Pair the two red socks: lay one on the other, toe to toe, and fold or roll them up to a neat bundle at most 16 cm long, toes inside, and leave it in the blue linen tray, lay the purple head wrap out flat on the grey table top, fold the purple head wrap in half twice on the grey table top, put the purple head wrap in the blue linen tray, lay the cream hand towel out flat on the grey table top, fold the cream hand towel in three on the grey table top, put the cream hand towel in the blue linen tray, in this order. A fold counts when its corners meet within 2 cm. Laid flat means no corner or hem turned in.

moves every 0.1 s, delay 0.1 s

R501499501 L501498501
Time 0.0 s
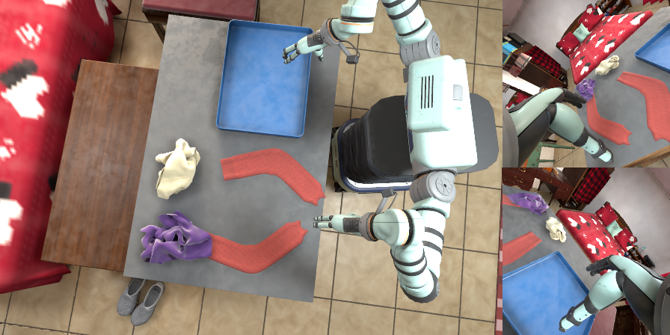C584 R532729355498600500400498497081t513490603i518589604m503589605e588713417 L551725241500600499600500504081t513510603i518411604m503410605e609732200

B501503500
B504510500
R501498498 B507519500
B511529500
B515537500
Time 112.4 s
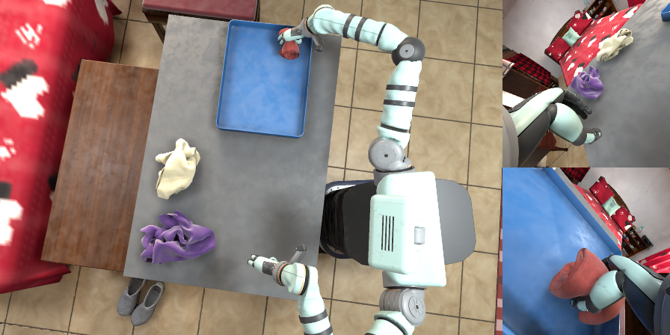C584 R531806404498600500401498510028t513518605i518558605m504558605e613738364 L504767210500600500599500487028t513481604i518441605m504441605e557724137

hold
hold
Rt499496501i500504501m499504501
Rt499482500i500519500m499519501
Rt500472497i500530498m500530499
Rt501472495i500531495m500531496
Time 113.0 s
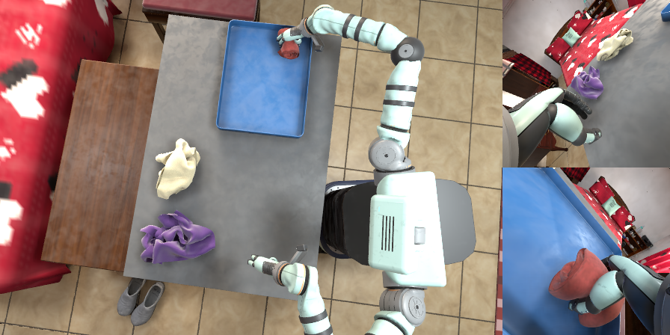C584 R530806404498600500401498510047t512508605i518568606m503568606e613738364 L504767210500600500599500487028t513481604i518441605m504441605e557724137

Rt501481495i500523494m500525495
Rt500488496m500515495
Ri500505498m500506498
hold
R501498499t500499499
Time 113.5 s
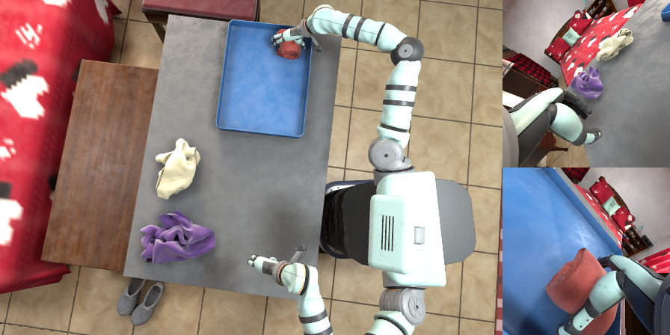C584 R530806404498600500401498510081t513482600i518596600m503598601e613738364 L504767210500600500599500487028t513481604i518441605m504441605e557724137

hold
Rm500499500
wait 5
R501496499
R501493499
R501490499
R501487499
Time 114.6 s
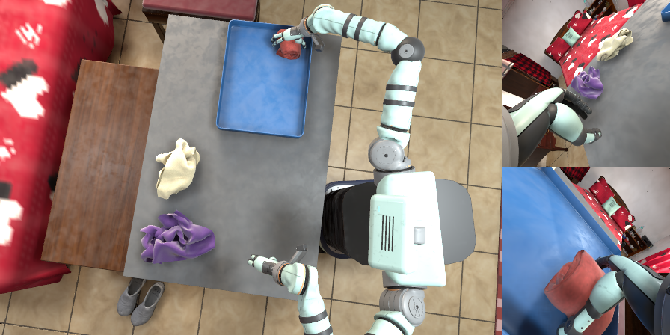C584 R530805404498600500401498510081t513482599i518596600m503597601e613738364 L504767210500600500599500487028t513481604i518441605m504441605e557724137

R501483499
R500480499
R500476499
R501473499
R501472499
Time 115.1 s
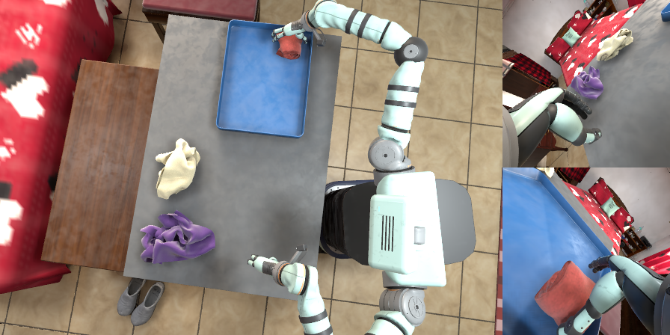C584 R530795404498600500401498510081t513482599i518596600m503597601e615736363 L504767210500600500599500487028t513481604i518441605m504441605e557724137

R501471499
R498471495500499500500
R494471488500497500500
R490472478500496500500
R487475469500495500500
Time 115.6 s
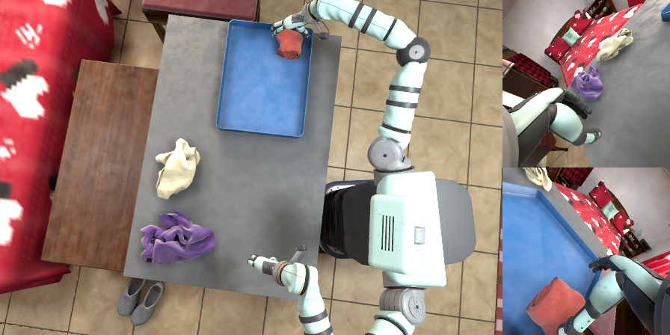C584 R528779400499600501400498507081t513482599i518596600m503597601e615734362 L504767210500600500599500487028t513481604i518441605m504441605e557724137

R487480463499495500500
R487484458499496501500
R487488460500496501500
R489491466500495500500
R493494477499496500500
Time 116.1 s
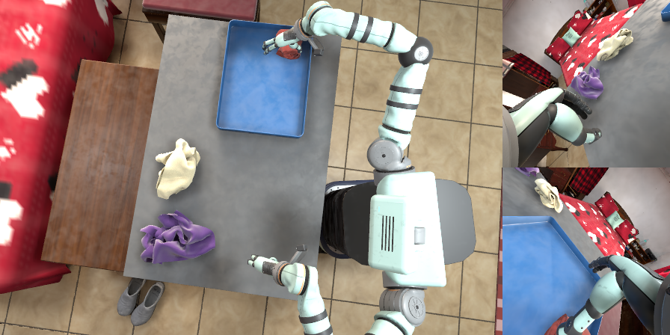C584 R520771380498600501400498499081t513482599i518596600m503597601e615731360 L504767210500600500599500487028t513481604i518441605m504441605e557724137

hold
R501498498
hold
hold
hold
B501500498
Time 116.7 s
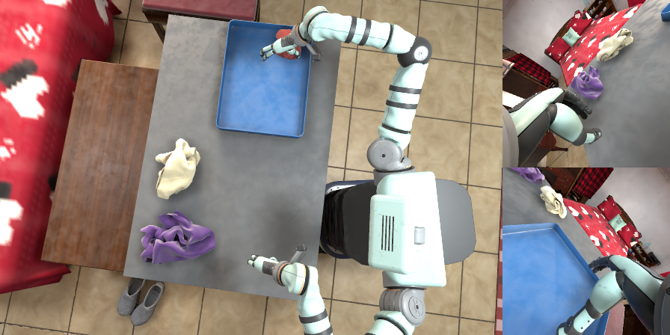C584 R519770376498600500400498497081t513482599i518596600m503597601e614731360 L504767210500600500599500487028t513481604i518441605m504441605e557724137

B508503487
B518506470
B527509456
B530510452
B527508457
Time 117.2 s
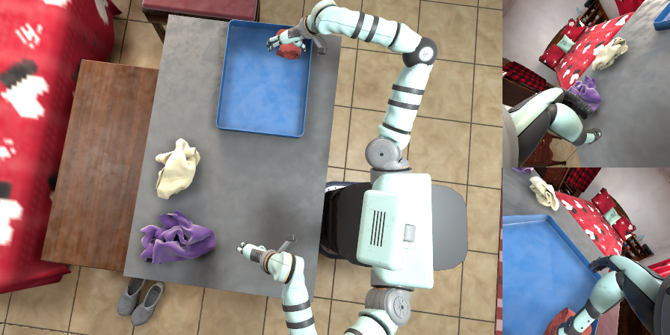C584 R525770384498600500400498507081t513482599i518596600m503597601e617731360 L493767221500600500597500477028t513481604i518441605m504441605e541724142

B517505471
hold
hold
hold
hold
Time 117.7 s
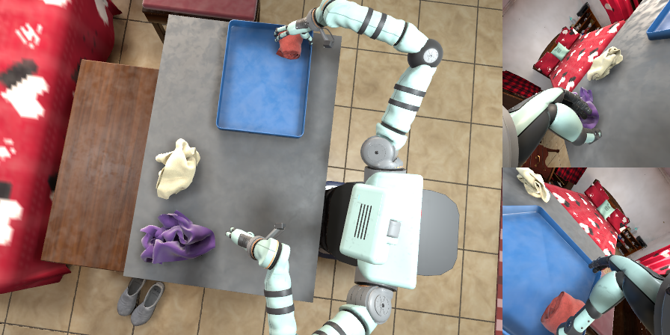C584 R531770390498600500401498514081t513482599i518596600m503597601e622731358 L488766229499600500596501471028t513481604i518441605m504441605e526723148

hold
hold
hold
hold
hold
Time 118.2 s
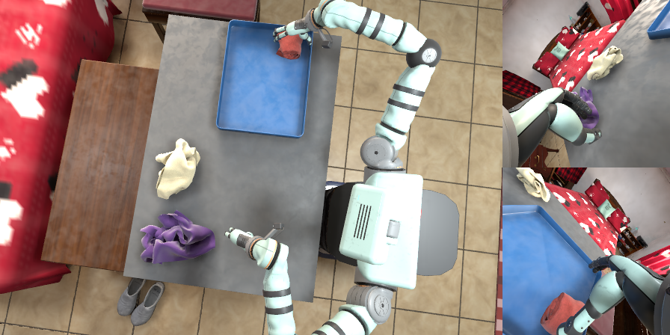C584 R530770390498600500401498514081t513482599i518596600m503597601e621731358 L487767229500600500596500471028t513481604i518441605m504441605e526724148

hold
hold
Rt500501501i500499501m500499501
Rt500504503i500496503m500497502
Rt500506504i500494504m500495504
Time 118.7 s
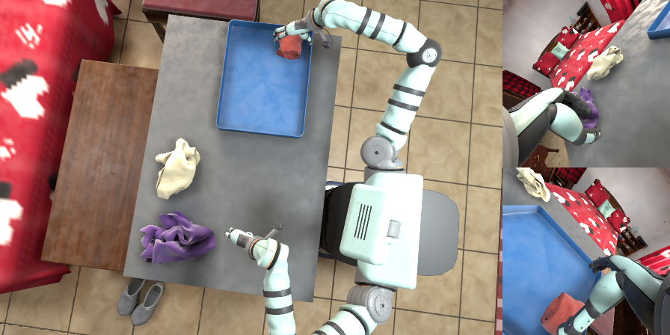C584 R530770390498600500401498514081t513482599i518596601m503596601e621731358 L487767229500600500596500471028t513481604i518441605m504441605e526724148

Rt500507503i500493503m500494503
hold
Ri500498501m500497501
hold
hold
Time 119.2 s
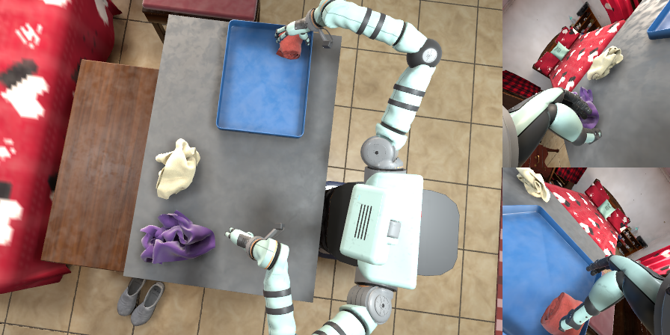C584 R530770390498600500401498514081t513490603i518589604m503590605e621731358 L487767229500600500596500471028t513481604i518441605m504441605e526724148

hold
hold
R499497493t500509501i500497501m500496500 L492499500498502501500t500504500i500496500m500496500
R497496486500499500500t500514501i500492501m500491500 L481499502496505502500t500509500i500490500m500490500
R494495479500497500500t500517501i500489501m500488500 L471501504494508502500t500511500i500488500m500488500
R492495473500497500500t500507500i500488500m500488500 L464502505493510503500t500509500
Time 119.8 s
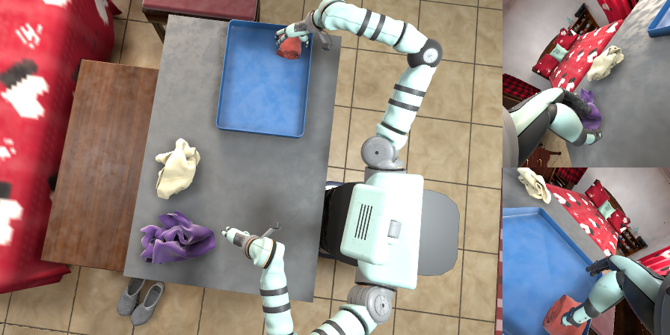C584 R529770387498600500401498513076t513497604i518586605m503586605e621730358 L483767230498600497594500467035t513484604i518437605m504437605e524725150

R491494470500497501500t500506500i500489499m500489500 L462504505493510504500i500496500
R491493470500496501500t500509500i500497500m500498500 L463505505493511505500
R490493469500495500500t500503500i500499500m500499500 L464505505492511506500
R489493466500495500500t500504500i500497500m500498500 L464506505493511506500
R489493465500495500500t500498500i500497500 L463508505493511506500
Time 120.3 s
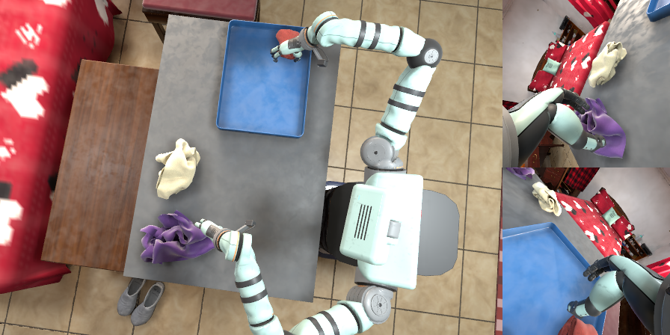C584 R523767371498600501400498506051t513510604i518574605m503574605e620729358 L462770233491598483586499449052t513493604i518429605m504428605e517732160

R488492463499495501500m500497500 L463509505493511506500
R488492462499495501500 L464510504494512506500
R488492462499494500500 L466511505495512507500
R487492462499494500500 L468512506495511507500
R487492462500494501500 L470514508495510507500
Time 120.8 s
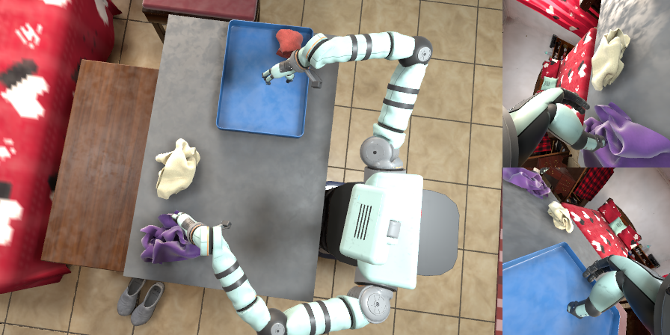C584 R516764351498600500400498496050t513509604i517571605m503571605e613730360 L441776236477594475573499432052t513493604i518428605m504428605e511742171

R487492463500494501500 L473517510496510507500
R487492464499493500500 L476517511496510506500
R487493465499493500500 L478517510497509506500
R488493468500494500500e455524505 L482517509498508506500
R491493475500496500500 L487512506498506505500
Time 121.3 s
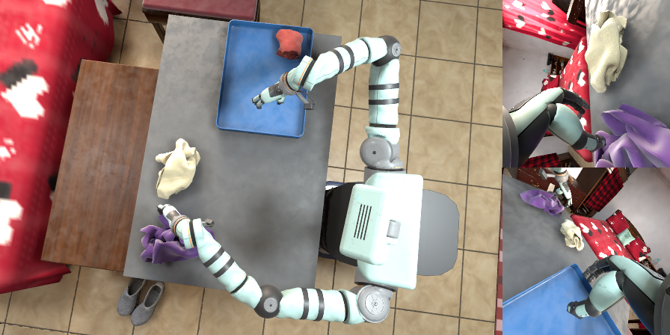C584 R508761331498600500401498484050t513509604i518571605m503571605e594741366 L425785242463589472559499419052t513493604i518428605m504428605e509752185

R495495483500497501500 L493507503499504503500
R499497491 L499502502
hold
L502498499
hold
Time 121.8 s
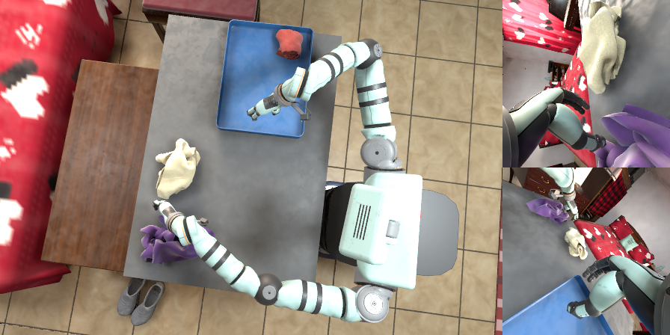C584 R505759323497600500402497480050t513509604i518571605m503571605e585745366 L420790245458587473554500416052t513493604i518428605m504428605e509756191

hold
hold
hold
L504498498
L504498498
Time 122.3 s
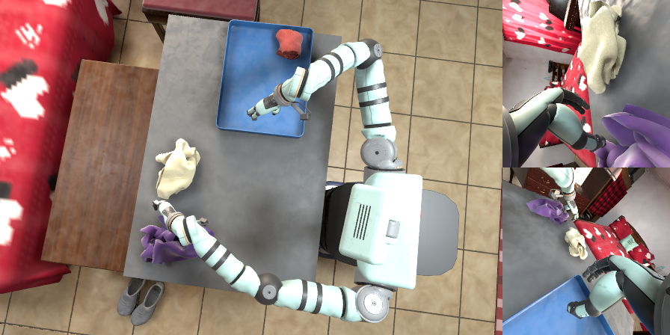C584 R505759323497600500402497480050t513509604i518571605m503571605e585745366 L420790245458587473554500416052t513493604i518428605m504428605e509756191

hold
hold
L501500498
L499503497
L496507497
L495509496
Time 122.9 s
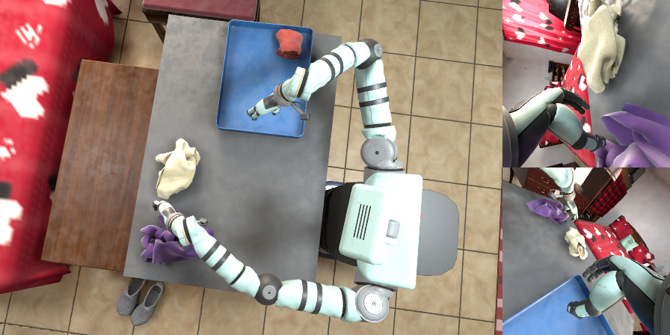C584 R505759323497600500402497480050t513509604i518571605m503571605e585745366 L420791244458587473554500416052t513493604i518428605m504428605e509756191

L495510496
L495510496
L497510496e509507530
L500510495e510506531
L503505496
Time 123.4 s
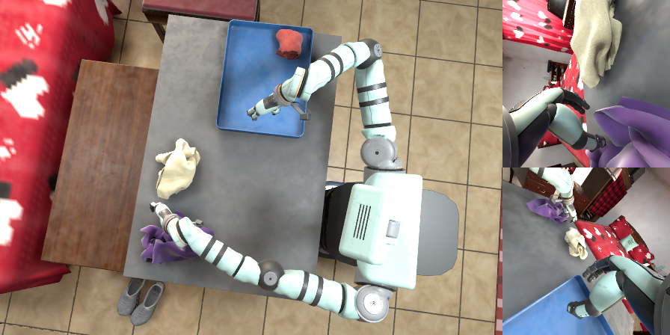C584 R505759323497600500402497480050t513509604i518571605m503571605e585745366 L415797243458587474553500415052t513493604i518428605m504428605e512760202

hold
hold
hold
hold
hold
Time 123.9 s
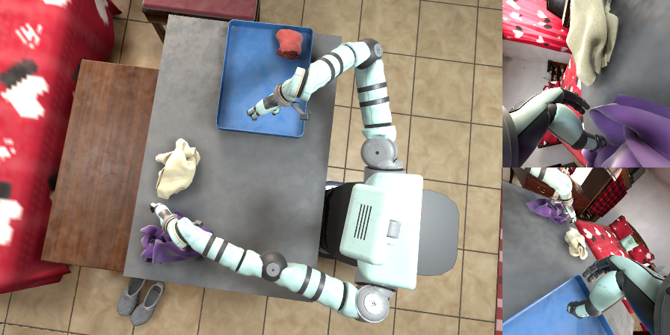C584 R505759323497600500402497480050t513509604i518571605m503571605e585745366 L415799243458587473554500416052t513493604i518428605m504428605e513761206

hold
Lt500496500i500503500m500503500
Lt500494500i500505500m500505500
Lt500494500i500505500
Lt500495500i500505500m500505500
Lt500496500i500505500m500505500
Lt500496500i500505500m500505500
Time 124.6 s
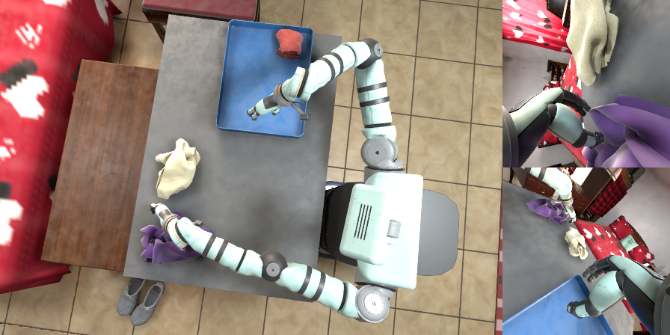C584 R505759323497600500402497480050t513509604i518571605m503571605e585745366 L415799243458587473554500416040t513487604i518434605m504434605e513761206

Lt500496500i500505500m500505500
Lt500496500i500505500m500505500
Lt500496500i500504500m500505500
Lt500496500i500504500m500505500
Lt500496500i500504500m500505500
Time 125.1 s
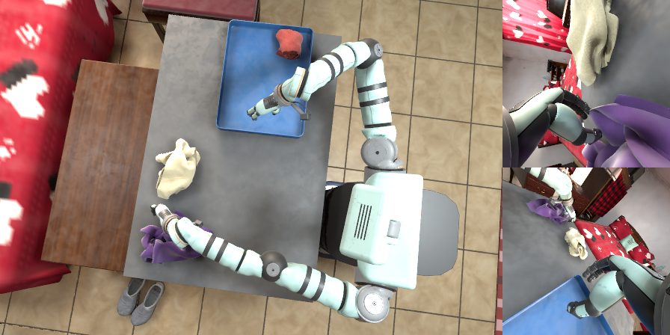C584 R505759323497600500402497480050t513509604i518571605m503571605e585745366 L415799243458587473554500416027t513481604i518442605m504442605e513761206

Lt500496500i500504500m500505500
Lt500496500i500504500m500505500
Lt500496500i500505500m500505500
Lt500496500i500505500m500505500
Lt500495500i500505500m500505500
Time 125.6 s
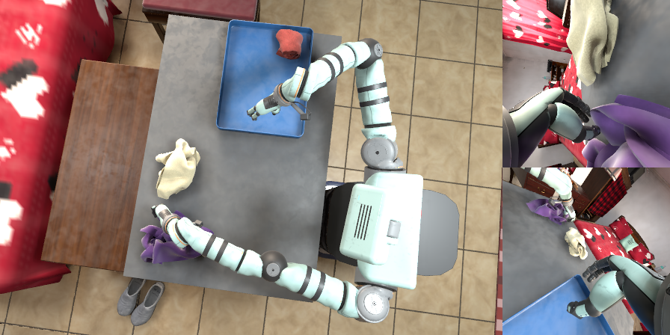C584 R505759323497600500402497480050t513509604i518571605m503571605e585745366 L415799243458587473554500416015t513476605i518448605m504449605e513761206

Lt500495500i500505500m500505500
Lt500495500i500505500m500505500
Lt500495500i500505500m500505500
Lt500495500i500505500m500505500
Lt500495500i500506500m500505500
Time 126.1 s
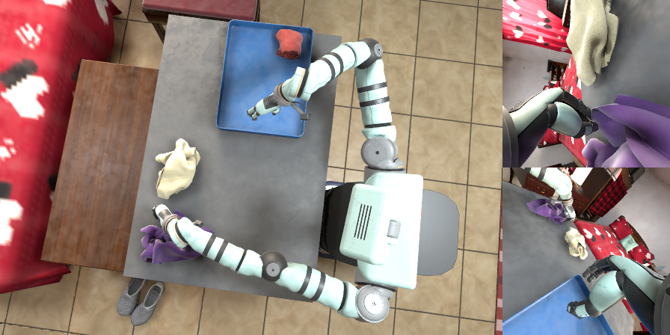C584 R505759323497600500402497480050t513509604i518571605m503571605e585745366 L415799243458587473554500416001t513469605i518455606m504456605e513761206

Lt500495500i500506499m500505500
Lt500494500i500506498
Lt500493499
Lt500493499i500501500
Lt500492497i499504499m500503498
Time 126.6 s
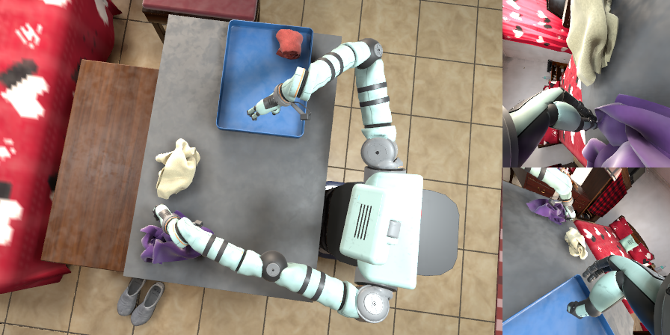C584 R505759323497600500402497480050t513509604i518571605m503571605e585745366 L415799243458587473554500416000t513466606i518459605m504460606e513761206

Lt501488495i499507497m500505497
Lt501486495i498510496
hold
hold
hold
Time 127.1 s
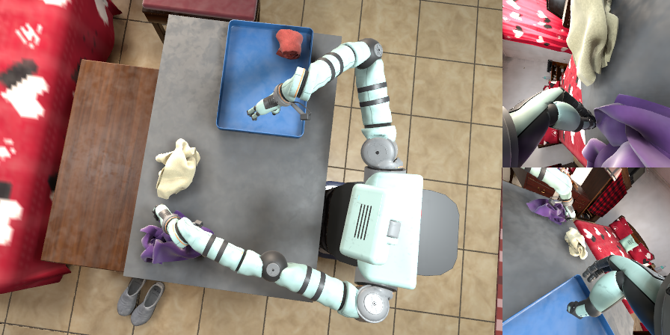C584 R505759323497600500402497480050t513509604i518571605m503571605e585745366 L415799243458587473554500416000t511464605i516460605m503461606e513761206

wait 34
L504496498499500502500t502490497i501506498m500501499e495502486
L505496498498501503500t502505500i502493501m500492500
L507497497497501504500t502519501i501475502m499473502
L506497497497501505500t502523500i501473501m499472500
L505498498497502505500t500523499i500478500m501481500
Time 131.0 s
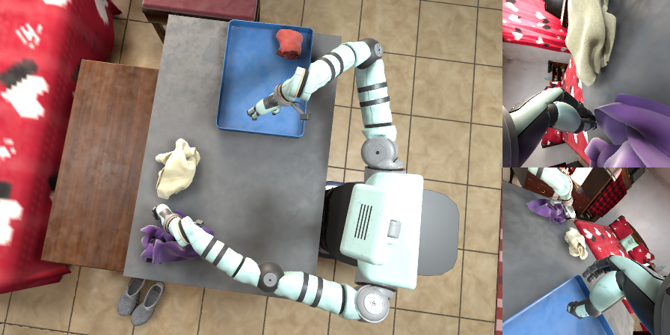C584 R505759323497600500402497480050t513509604i518571605m503571605e585744366 L415798243454584471553500415003t512469606i518454607m503453606e510760197

L504499499497502505500i500487498m501489498
L502501498498501505500
L500502497498501504500
L501505497
L501506497i500499500
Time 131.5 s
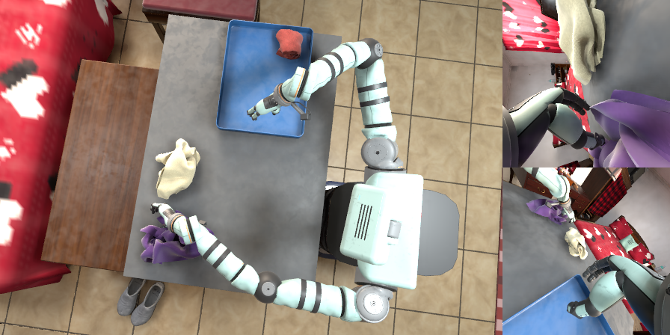C584 R505759323497600500402497480050t513509604i518571605m503571605e585744366 L415799242446577468551500414048t512491605i518430605m503430605e509761191

L501506498
L502505499
L503504498
L503502498
L502500498
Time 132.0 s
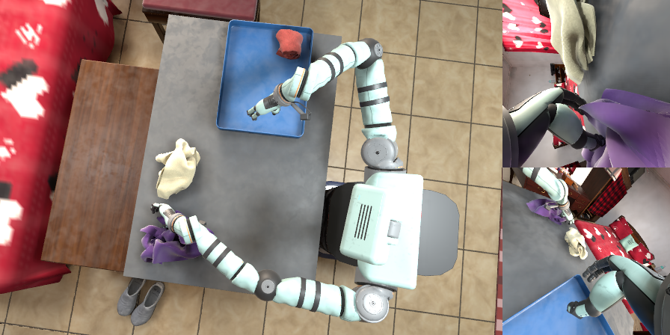C584 R505759323497600500402497480050t513509604i518571605m503571605e585744366 L415803242445577468551500414049t512492605i518430605m503430605e509763192

hold
hold
hold
Lt500495500i500505500m500505500
hold
Li500505500m500505500
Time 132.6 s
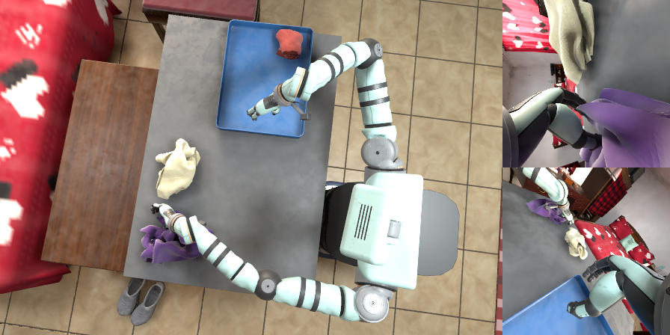C584 R505759323497600500402497480050t513509604i518571605m503571605e585744366 L414803242445577468551500414045t512490605i518432605m503432605e510763192

Lt500496500i500505500m500505500
Lt500496500i500505500m500505500
Lt500496500i500505500m500505500
Lt500496500i500505500m500505500
Lt500496500i500505500m500505500
